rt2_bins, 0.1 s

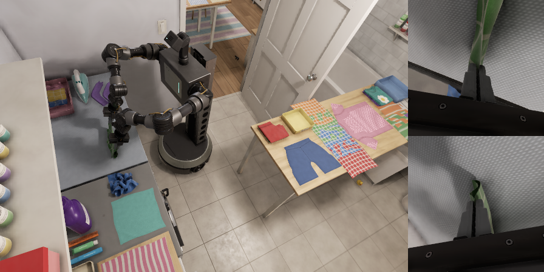R 602 -51 940, 35 -9 -93, -90 24 -36, 2. L 656 157 940, 35 -9 -93, -90 23 -36, 2. Base. Camera 758 1024 2238, -40 -40 -83, -80 59 9

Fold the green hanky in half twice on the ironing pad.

0 122 130 124 127 122 128 248 123 129 124 126 122 127 248 128 128 128
